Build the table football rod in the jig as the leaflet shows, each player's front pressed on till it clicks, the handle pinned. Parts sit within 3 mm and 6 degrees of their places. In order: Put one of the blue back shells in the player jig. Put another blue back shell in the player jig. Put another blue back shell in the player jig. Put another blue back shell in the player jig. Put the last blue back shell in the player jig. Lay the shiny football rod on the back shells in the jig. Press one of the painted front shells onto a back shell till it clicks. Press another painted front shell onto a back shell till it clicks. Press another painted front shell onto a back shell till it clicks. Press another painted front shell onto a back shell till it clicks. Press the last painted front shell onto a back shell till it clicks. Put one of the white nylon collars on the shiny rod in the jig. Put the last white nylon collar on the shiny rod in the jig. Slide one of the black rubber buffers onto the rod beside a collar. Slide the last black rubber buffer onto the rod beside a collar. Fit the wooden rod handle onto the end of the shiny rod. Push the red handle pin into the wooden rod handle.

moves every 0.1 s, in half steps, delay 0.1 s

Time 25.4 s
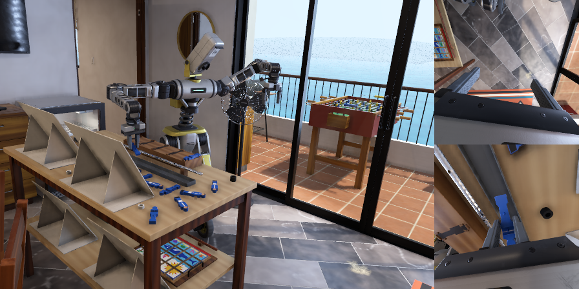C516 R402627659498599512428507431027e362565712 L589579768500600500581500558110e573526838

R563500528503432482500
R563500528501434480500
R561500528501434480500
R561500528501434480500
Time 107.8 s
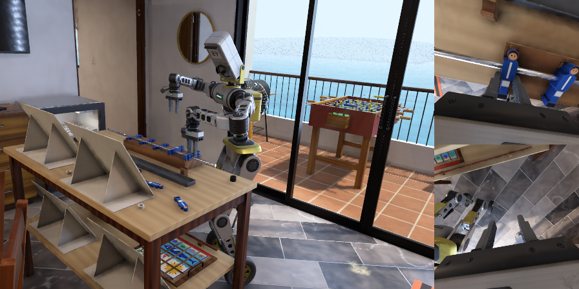C516 R435604787500600500422500563046e468565849 L476632654500600499423501564027e529577606

L500510500
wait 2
L500502500
L500494500
L500492500500500500500
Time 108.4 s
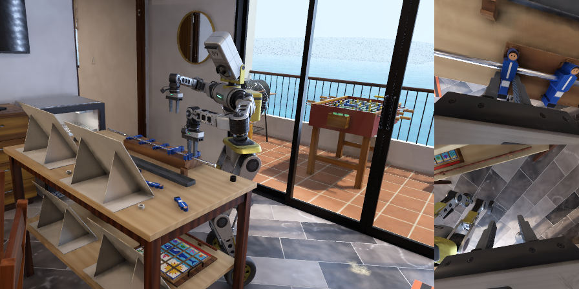C516 R435604787500600500422500563046e468565849 L476632654500600500423500564027e529577606

hold
hold
hold
L500502500
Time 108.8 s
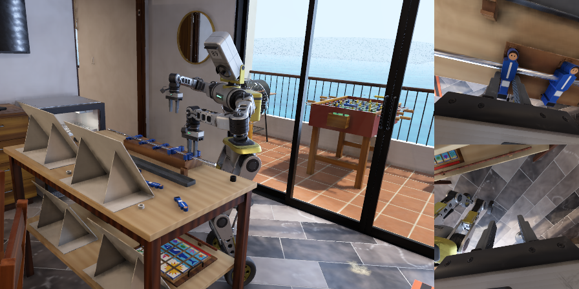C516 R435604787500600500422500563046e468565849 L476631654500600500423500564027e529577606

L500506500500500500519
hold
L500502500
hold
L500498500
L500482500
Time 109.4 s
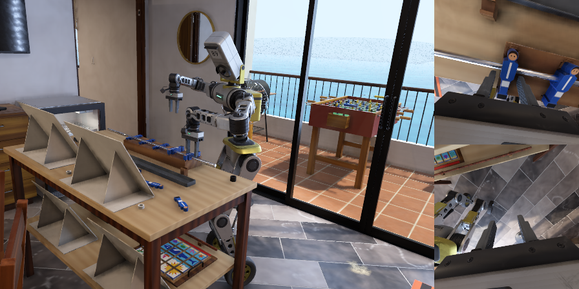C516 R435604787500600500422500563046e468565849 L476632654500600500423500564046e529577606

L500464500
L500460500
L500466500
L500482500
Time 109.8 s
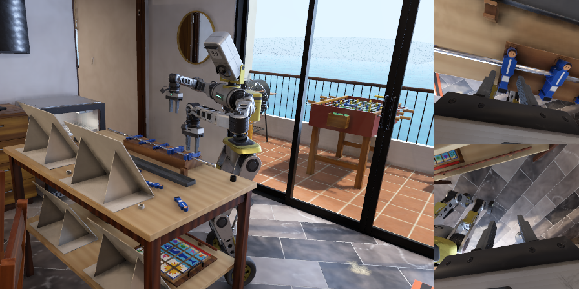C516 R435604787500600500422500563046e468565849 L476626654500600500423500564046e529575606

L500494500
hold
hold
L487504479500482500506
L473506454500464500500e508492498
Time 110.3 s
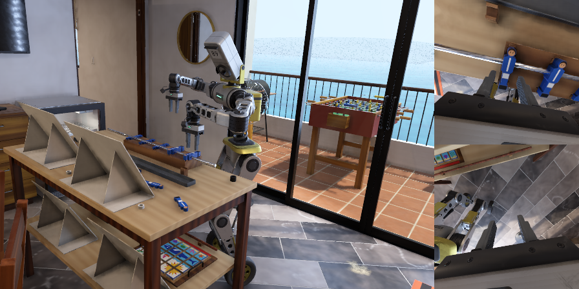C516 R435604787500600500422500563046e468565849 L476623654500600500422500563046e529574606

L462508434500448500500
L455510419500438500500
L449512413500432500500
L447512413500430500500
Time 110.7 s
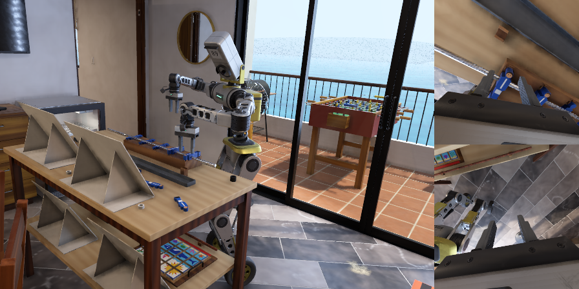C516 R435604787500600500422500563046e468565849 L468625641501600500405501532052e530573605

L449512415498430500500
L449512413498432500500
L449512413498432502500
L449512413498432502500
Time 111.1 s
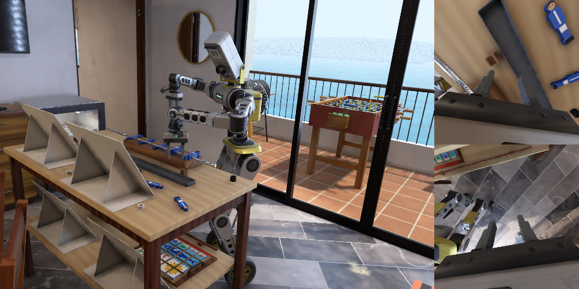C516 R435604787500600500422500563046e468565849 L457628623501600500402501481052e527575606

L447512415498432500500
L447510415500430500500e447498515
L449510417500432502500
L451510419498436502500
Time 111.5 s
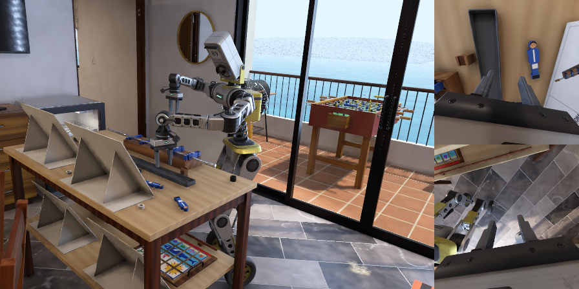C516 R435604787500600500422500563046e468565849 L446630604501600501424502435052e517576609

L462508438498450500500
L472504458498466500500
L485502477498484502500
hold
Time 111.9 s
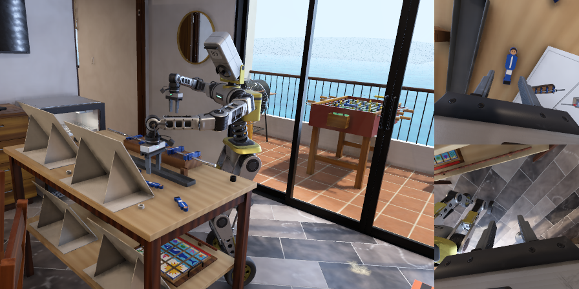C516 R435604787500600500422500563046e468565849 L438632590501600501453501412052e505576614

L498500500498500500500
hold
hold
hold
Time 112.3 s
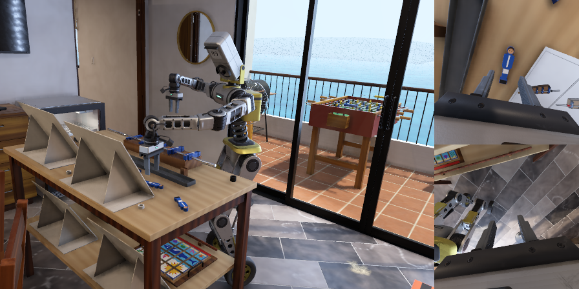C516 R435604787500600500422500563046e468565849 L437632589501600500455500411052e504575614

hold
L500518500
L500538500
L500554500500500502500
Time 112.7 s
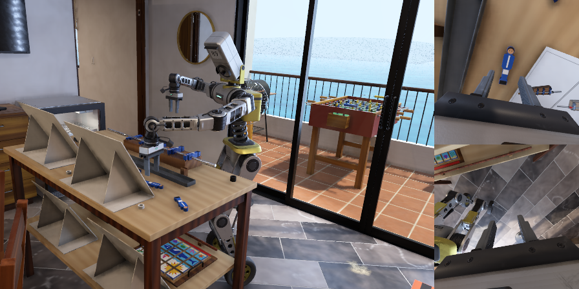C516 R435604787500600500422500563046e468565849 L437635589501600500455500411052e504576615

L498558502
L500552502
L500538500
L500520498
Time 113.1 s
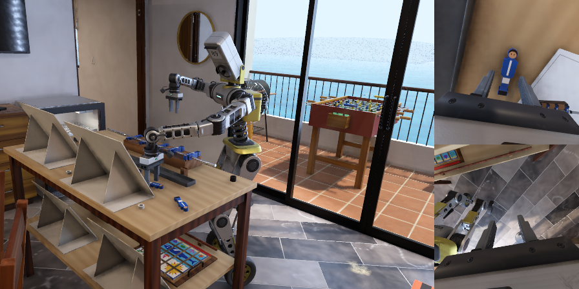C516 R435604787500600500422500563046e468565849 L437646590500600500455500411052e504582616

hold
hold
L500500500500498500460
L500500500500498500460
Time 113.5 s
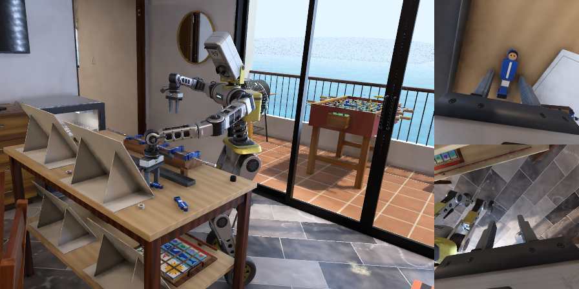C516 R435604787500600500422500563046e468565849 L437647590500600500455500411052e503582617

L500500500500500500460
hold
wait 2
L500472504500502500500
L497442512500508500500
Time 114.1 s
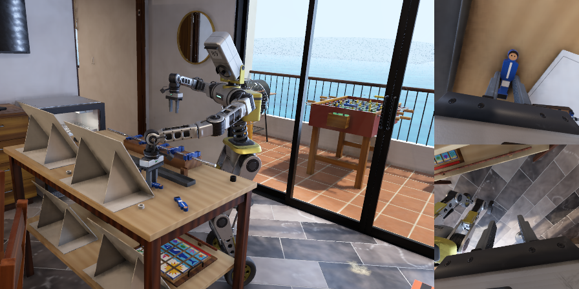C516 R435604787500600500422500563046e468565849 L437647590500600500456500410027e504582616

L494418532500524500500e513464485
L489412555500542500500e511462487
L483426583500552498500e504468494
L480448605502554498500e494482502
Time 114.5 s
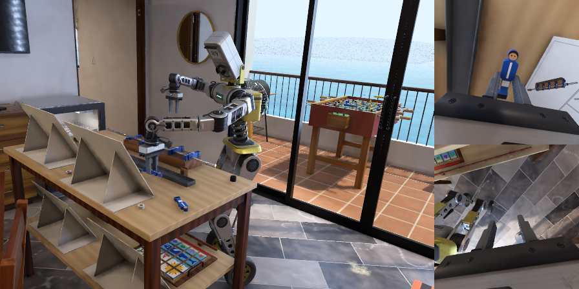C516 R435604787500600500422500563046e468565849 L436632596499600500441499419027e506576614

L477472617502554498500
L477490619500552500500
L477498619500550500500
L477500621502550500500
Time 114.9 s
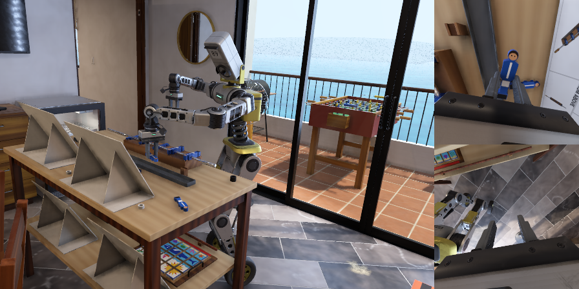C516 R435604787500600500422500563046e468565849 L431625623500600499412499453027e501574616

L475500621502550500500
L475502621500550500500
L477502621500550500500e447498543
L477500621500550500500
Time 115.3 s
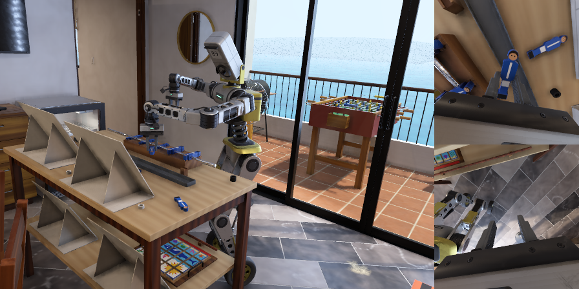C516 R435604787500600500422500563046e468565849 L426625646500600500401500484027e494576622

L477498619500550500500
L475500621502550500500
L475500621502550500500
L477500619500550500500
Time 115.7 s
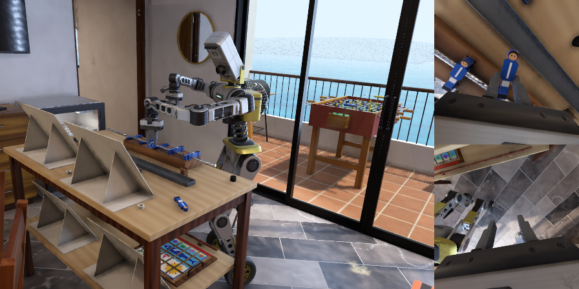C516 R435604787500600500422500563046e468565849 L421625672500600500402500522027e482576634

L477500615500548502500e453488579
L480500607500544502500
L483498583500534500500
L489498555502524500500
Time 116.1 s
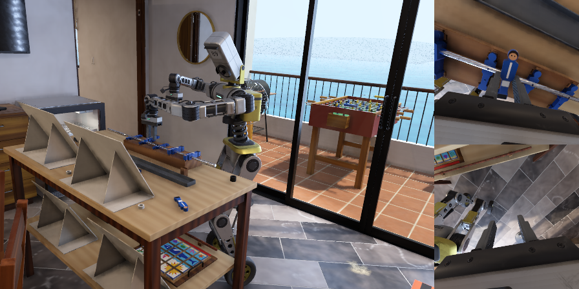C516 R435604787500600500422500563046e468565849 L416625697500600500416500555027e472574651

L495500526
hold
L500500502500500500500
hold
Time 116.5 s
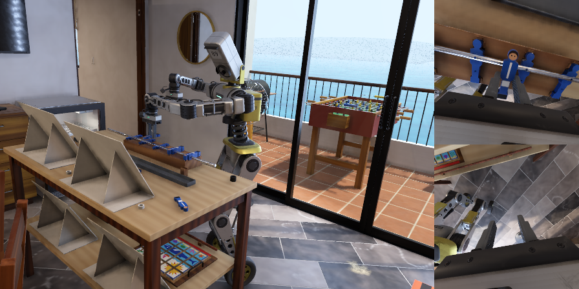C516 R435604787500600500422500563046e468565849 L415625704500600501423500563027e470574657

L500500500
hold
hold
hold
L487508513
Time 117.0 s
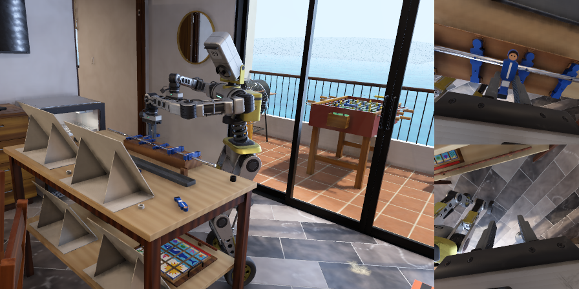C516 R435604787500600500422500563046e468565849 L415625704500600500423500563027e470574658

L473516524
L464520532
L464520530
L475522521
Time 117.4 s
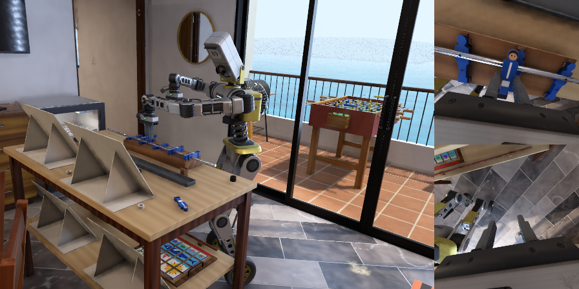C516 R435604787500600500422500563046e468565849 L409628709501600500423500563027e468574666

L487522509
L496520504500500502500
L500516500
L500512500
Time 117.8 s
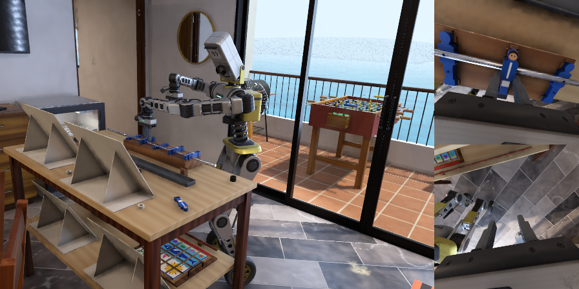C516 R435604787500600500422500563046e468565849 L406632712500600500423500563027e467576673

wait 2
L500508500
L500502500
L500498500
L500492500
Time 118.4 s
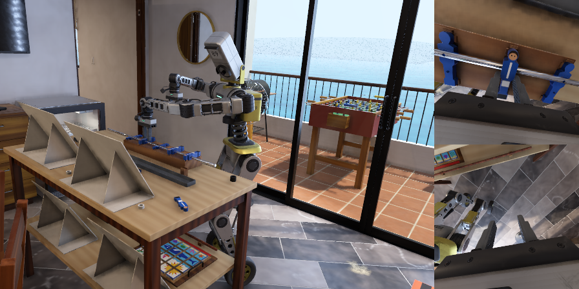C516 R435604787500600500422500563046e468565849 L406632712500600500423500563027e467576673

hold
hold
hold
L500500500
